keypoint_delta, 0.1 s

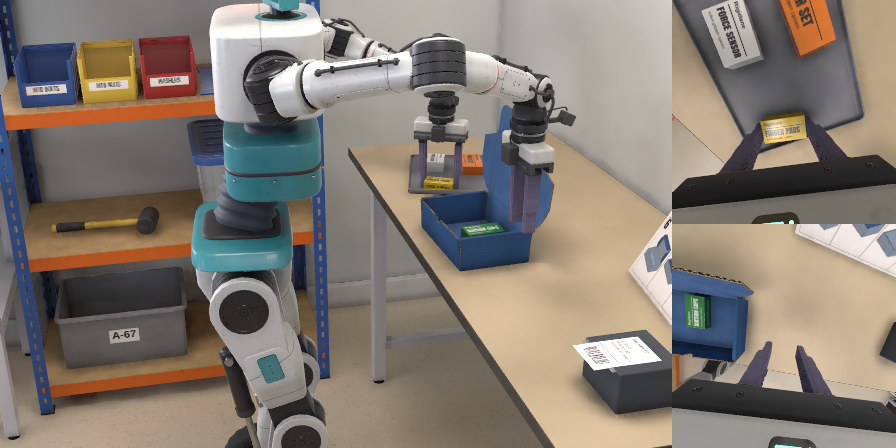R 344 706 1636, 0 100 0, 25 0 -97, 44. L 247 839 2201, 0 100 0, 95 0 -30, 73. Base. Camera 857, -1 40 92, 100 2 0

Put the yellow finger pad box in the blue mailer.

R500500500 L500487500487500504513500496 B500500500
